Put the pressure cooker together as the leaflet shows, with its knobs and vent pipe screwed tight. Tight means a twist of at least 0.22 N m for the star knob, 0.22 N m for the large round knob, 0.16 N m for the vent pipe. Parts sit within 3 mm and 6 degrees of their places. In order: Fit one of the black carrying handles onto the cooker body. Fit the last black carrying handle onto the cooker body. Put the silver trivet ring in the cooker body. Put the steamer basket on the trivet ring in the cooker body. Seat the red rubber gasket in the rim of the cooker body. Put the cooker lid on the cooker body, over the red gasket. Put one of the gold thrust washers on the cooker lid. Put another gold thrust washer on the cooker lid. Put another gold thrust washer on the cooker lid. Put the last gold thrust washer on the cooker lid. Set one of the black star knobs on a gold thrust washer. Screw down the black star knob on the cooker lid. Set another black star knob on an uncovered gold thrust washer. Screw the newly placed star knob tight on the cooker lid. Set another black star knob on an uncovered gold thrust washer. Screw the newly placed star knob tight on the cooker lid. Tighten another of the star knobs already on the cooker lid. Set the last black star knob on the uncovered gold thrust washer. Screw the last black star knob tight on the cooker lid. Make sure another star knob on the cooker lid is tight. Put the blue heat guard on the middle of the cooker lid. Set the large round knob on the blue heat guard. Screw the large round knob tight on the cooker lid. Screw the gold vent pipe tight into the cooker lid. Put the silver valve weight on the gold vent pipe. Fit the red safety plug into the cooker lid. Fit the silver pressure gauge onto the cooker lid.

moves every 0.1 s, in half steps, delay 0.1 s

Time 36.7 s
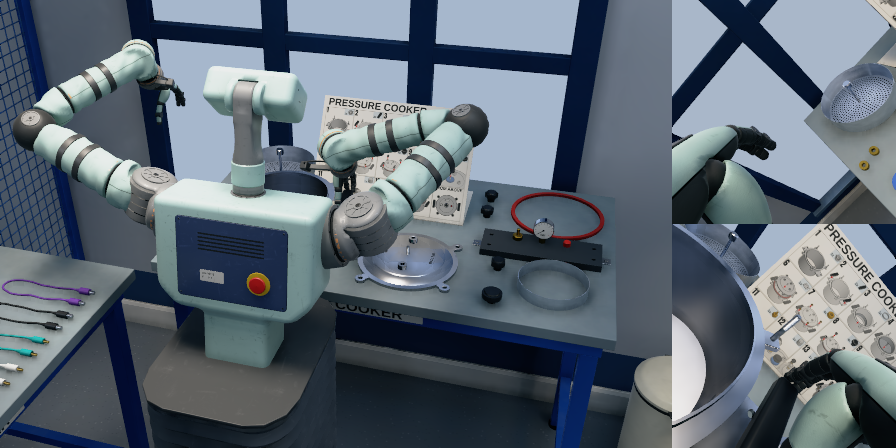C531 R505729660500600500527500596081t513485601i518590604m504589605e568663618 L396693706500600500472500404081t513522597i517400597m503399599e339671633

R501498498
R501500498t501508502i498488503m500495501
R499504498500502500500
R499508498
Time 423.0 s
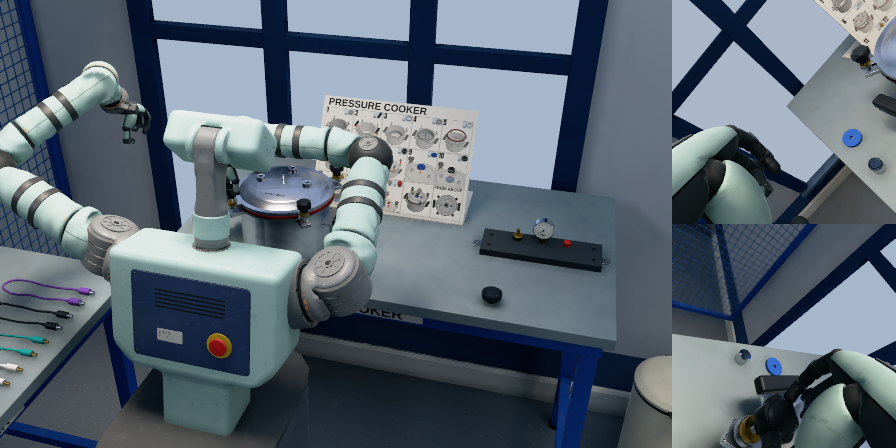C531 R439718651500600501460499592019t514517591i514560592m505537553e518674603 L384693670500600500469500405028t513489591i513433592m506463562e327678600

R501504498
R501500498
hold
hold
R501500498498542501500t499507499i502490496
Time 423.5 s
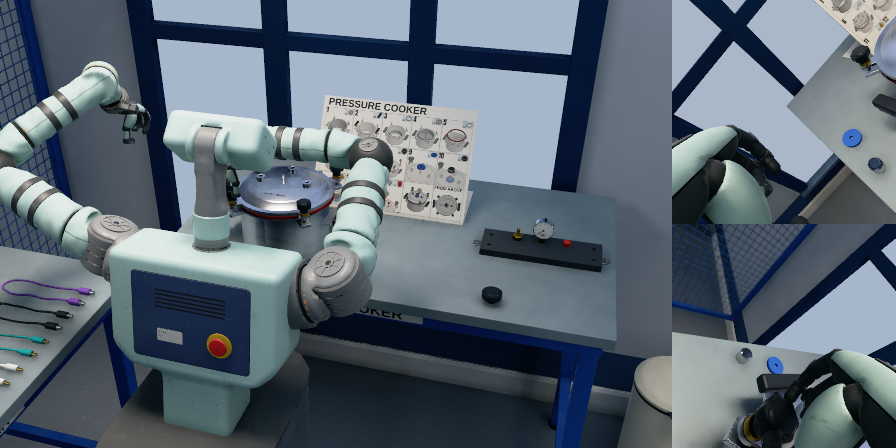C531 R439720651500600501460499592019t514517590i514560592m505537553e519675603 L384693670500600500469500405028t513489591i513433592m506463562e327678600

R501500498498586501500
R501500498502600499500
R501500498502596499500
R501498498502560499500e439494498
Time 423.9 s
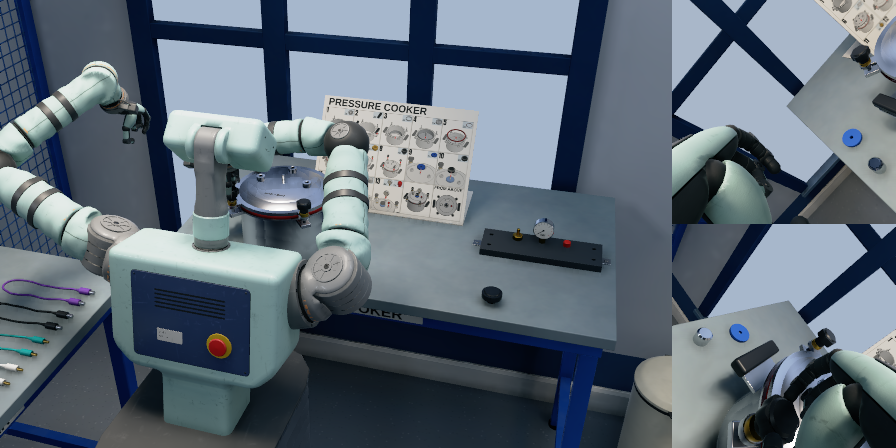C531 R439720651500600500518500598019t512517591i514560592m505537553e506665601 L383694670500600500469500405028t513489591i513433592m506463562e327678600

R501498496501520498500e492542521
R503500497500504500500e512564532
R503500497500504500500t502506499i501491497e509566531
R503500495502536499500t500503499i500497499e469524509
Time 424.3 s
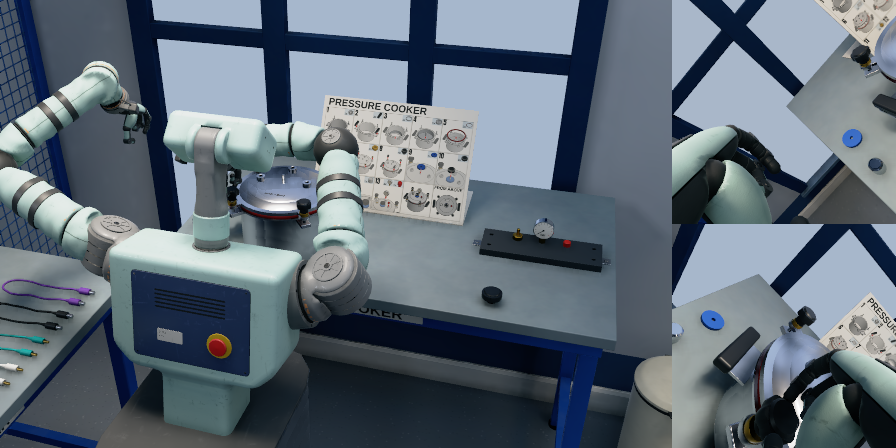C531 R439720651500600500536500593019t512517591i514560592m505537553e501669603 L384694670500600500469500405028t513489591i513433592m506463562e327679601

R501500496502572499500t499500500i500501500e426486489
R501498496500560500500t499499500i500502500
Rt499498500i500502500
R504498499500468500500t499497500i499502500e533522513
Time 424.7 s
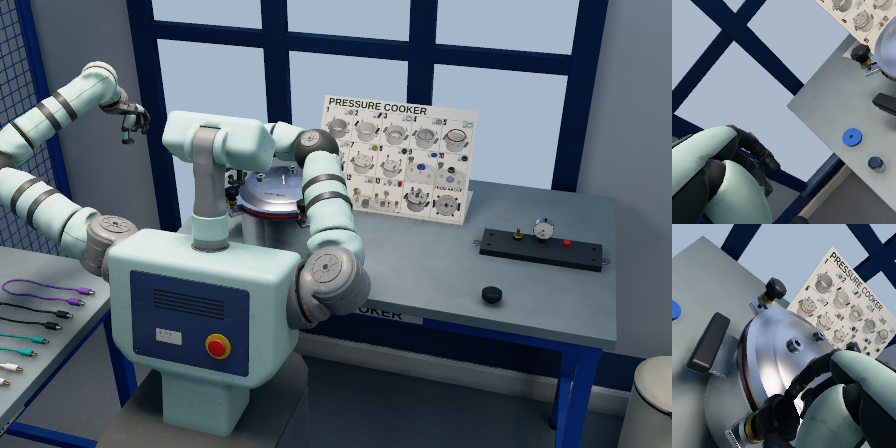C531 R438720651500600500567500574021t512516591i514562592m505537553e492670602 L383694670500600500469500405028t513489591i513433592m506463562e327678600

R503498497500420500500t499497500
R503496497500396500500t500498500i499502500m500500502e597586531
R501498498500392500500t502500500m500500505
R502498499501392502500
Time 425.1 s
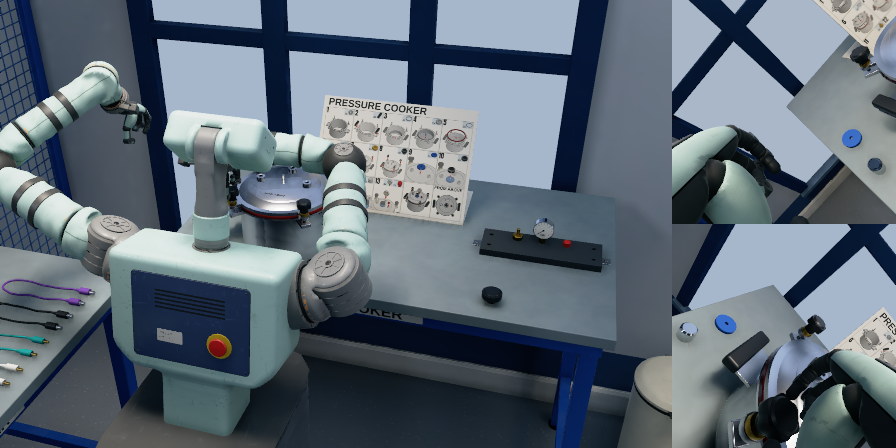C531 R439720651501600499514501599025t511513591i513564592m505537554e505679607 L384694670500600500469500405028t513489591i513433592m506463562e327678600

R499496498501390502500m500500505
R501496496501390502500m500500504
R501496498501390502500m500499504
R502498499501390502500
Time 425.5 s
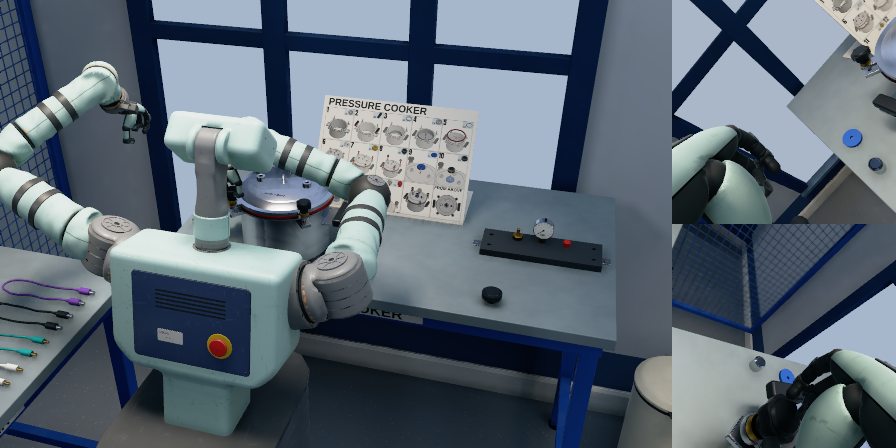C531 R439720651501600500436501577024t513514591i513565592m505537560e518699609 L383693670500600500469500405028t513489591i513433592m506463562e327679600

R502498499501392502500
R501498498501392502500e447522505
R499498496500392500500t500501500i500498500
R499496496500392500500t501505500i501495500
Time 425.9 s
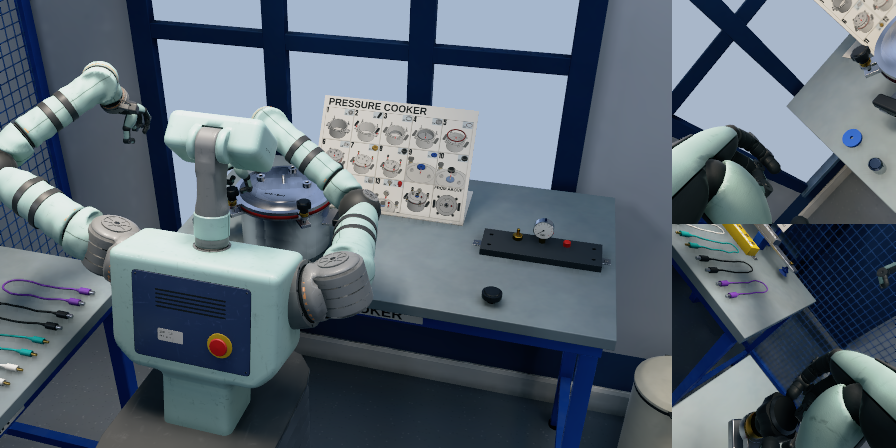C531 R439720651500600500400500504024t513514591i513565592m505536562e513708609 L384693670500600500469500405028t513489591i513433592m506463562e327678600

R501498496500394500500i501495500
R501498496502428501500t501502500i501495500
R501496496502476499500t500500499i500498499
R503496497501534498500t499503499i500496498m500500498
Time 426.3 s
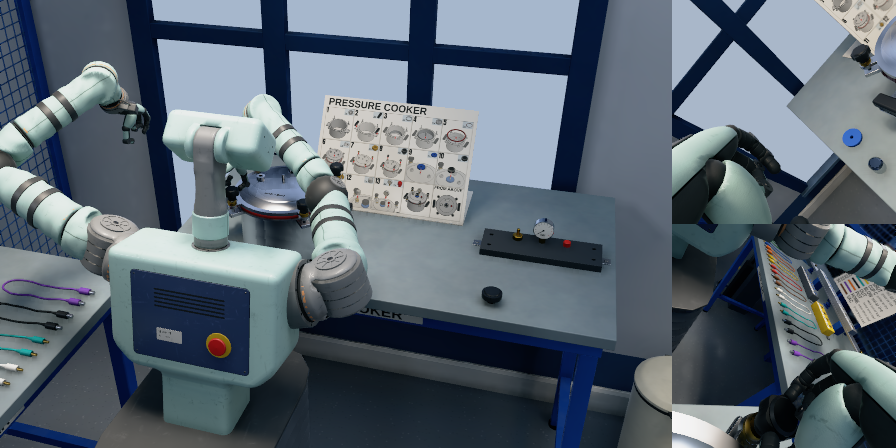C531 R438720651498600499417498445020t515516591i514560592m505536562e496700610 L383694670500600500469500405028t513489591i513433592m506463562e327678600

R504496499501582498500t499507498i501494497m500500497
R505496496499604498500
R503496497500610500500t500509498i501492498m500500497e575528494
R501496498502610501500t501508498
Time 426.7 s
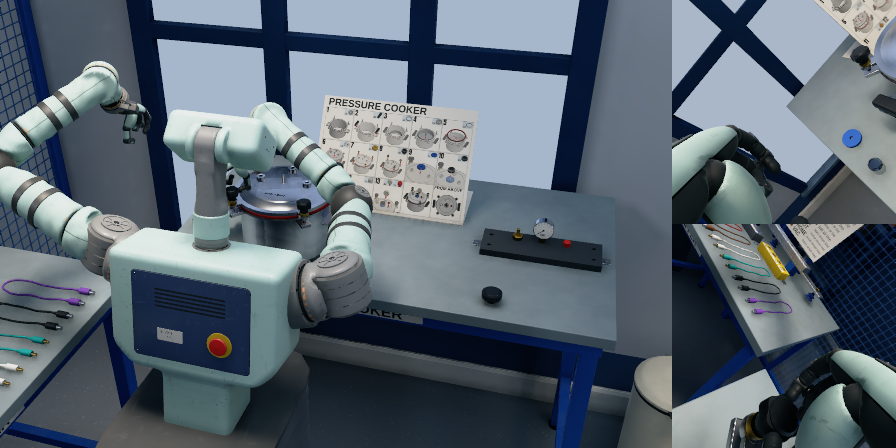C531 R439720651501600499400501502019t513517590i514560591m505536559e509706610 L384693670500600500469500405028t513489591i513433592m506463562e327678600

R503496497502610501500m500500497
R503496497501610502500
R501496496501608502500e501444498
R501496496501608502500m500500497
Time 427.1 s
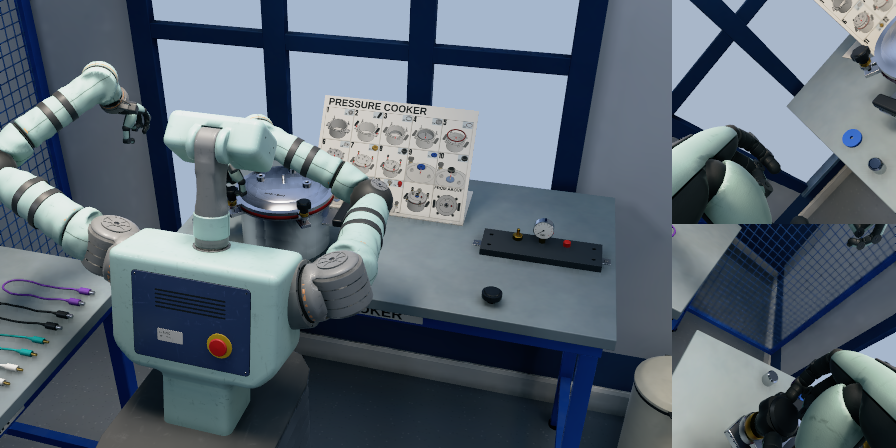C531 R439720651500600500427500568018t513517591i514560592m506536556e519702608 L383693670500600500469500405028t513489591i513433592m506463562e327678600

R501496496502610499500
R501498496502610499500
R501496496502610499500t501506498i501492497m500501499
R501496498502610499500t501503499i501497499m500501500
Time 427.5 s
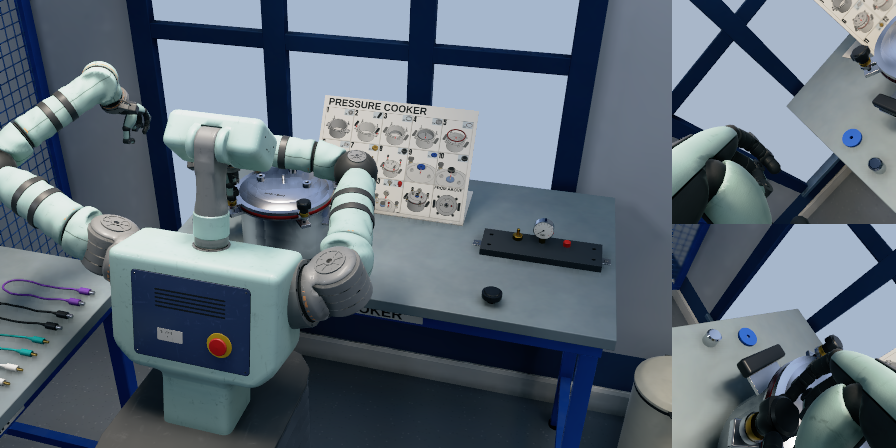C531 R439720651500600500511501599018t513518590i514560592m506536553e511684607 L384694670500600500469500405028t513489591i513433592m506463562e327678600

R501496498502608499500t500499500i500500501m500500501e390440475
R501494498502574499500i500501500
R502494499502526499500t499498500i499502500
R503496497501468498500t500497500i500502500e531524514
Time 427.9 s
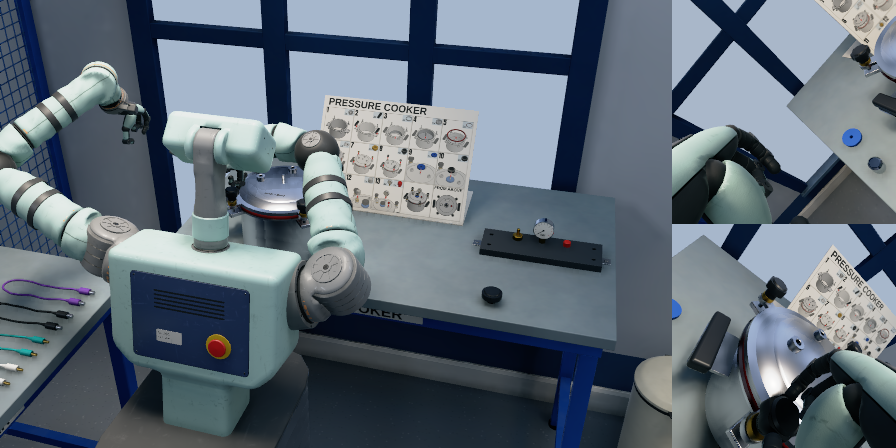C531 R438720651500600500567500574020t513517591i514562592m506537554e492670603 L383694670500600500469500405028t513489591i513433592m506463562e327679600

R503498497500418500500t500497500i500502500
R503496497500396500500i500502500m500500501
R503498497500394500500m500500503
R501498498501392502500t501500500m500500505
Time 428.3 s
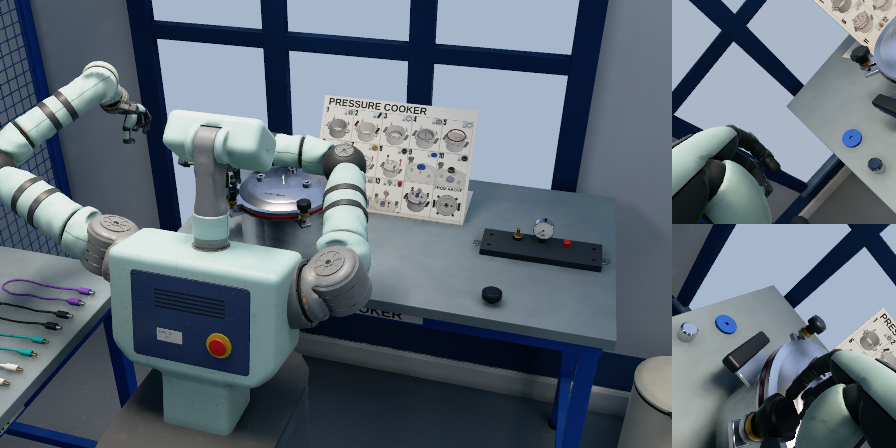C531 R439720651501600500513500599025t512513591i514565592m506536555e505680607 L384693670500600500469500405028t513489591i513433592m506463562e327678600

R500498500501390502500m500500505
R500498500501392502500m500500504e534594502
R501498498501392502500m500500503
R501498498501390502500
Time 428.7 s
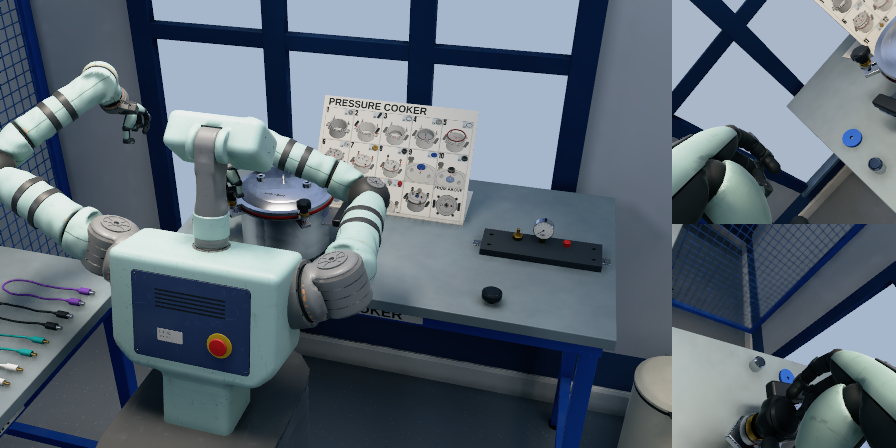C531 R439720651501600500436501577025t513513591i513565592m506536561e518700608 L383694670500600500469500405028t513489591i513433592m506463562e327678600

R501496498501392502500
R501498498500392500500e447518505
R501498498500390500500t500501500i500498500
R499498496500392500500t500505500i500495500
